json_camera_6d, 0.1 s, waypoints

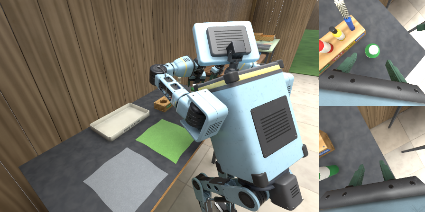R 442 -226 1343, -15 64 76, 79 -38 48, 45. L 267 -156 1204, 5 54 84, 100 0 -6, 84. Base. Camera 646, -3 -86 -51
{"right": {"position": [0.442, -0.226, 1.343], "rotation": [-0.590, -0.672, 0.447, 0.793, -0.379, 0.477], "gripper": 0.045}, "left": {"position": [0.267, -0.156, 1.204], "rotation": [0.030, -0.843, 0.536, 0.998, -0.002, -0.059], "gripper": 0.084}, "base": [0.000, 0.000, 0.000]}

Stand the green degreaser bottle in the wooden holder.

{"right": {"position": [0.442, -0.226, 1.344], "rotation": [-0.590, -0.672, 0.448, 0.793, -0.379, 0.477], "gripper": 0.045}, "left": {"position": [0.268, -0.139, 1.233], "rotation": [0.030, -0.843, 0.538, 0.998, -0.003, -0.060], "gripper": 0.084}, "base": [0.000, 0.000, 0.000]}
